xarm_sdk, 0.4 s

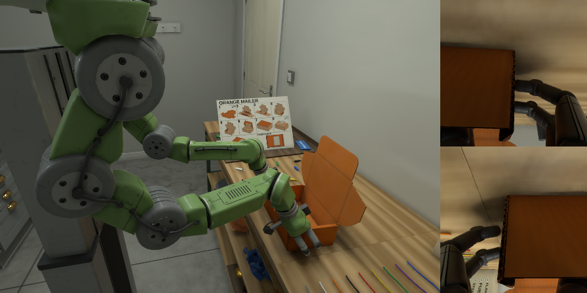R 517 -98 884, 49 0 -87, 0 100 0, 34, tips 18 -25 131, 18 25 130, -18 24 131, -18 -24 130. L 522 119 887, 49 -1 -87, 1 100 0, 6, tips 18 6 127, 18 -16 127, -18 -16 129, -18 4 129. Base. Camera 156 -592 1464, 17 89 -42, 98 -20 -2
right.set_servo_cartesian([516.7, -97.5, 884.4, -179.7, 29.0, -179.9])
right.set_gripper_position(227)
right.move_thumb(18.1, -24.8, 130.7)
right.move_index(18.4, 24.8, 130.4)
right.move_middle(-18.4, 24.3, 130.5)
right.move_ring(-18.4, -24.4, 130.5)
left.set_servo_cartesian([522.1, 118.6, 886.8, -179.9, 29.3, 179.3])
left.set_gripper_position(41)
left.move_thumb(18.4, 6.0, 126.6)
left.move_index(18.4, -16.1, 127.2)
left.move_middle(-18.4, -16.3, 129.2)
left.move_ring(-18.4, 4.5, 128.8)
base.move(0.0, 0.0, 0.0)

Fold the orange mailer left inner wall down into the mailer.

right.set_servo_cartesian([519.7, -96.4, 941.5, -180.0, 28.7, -180.0])
right.move_thumb(18.1, -25.5, 131.0)
right.move_index(18.4, 25.2, 130.5)
right.move_middle(-18.4, 24.7, 130.1)
right.move_ring(-18.4, -25.1, 130.5)
left.set_servo_cartesian([522.6, 119.2, 886.8, -180.0, 29.0, 179.2])
left.set_gripper_position(0)
left.move_thumb(18.4, 5.1, 126.1)
left.move_index(18.4, -13.0, 125.9)
left.move_middle(-18.4, -6.3, 124.4)
left.move_ring(-18.4, -5.6, 122.8)
base.move(-0.2, 0.0, 0.0)
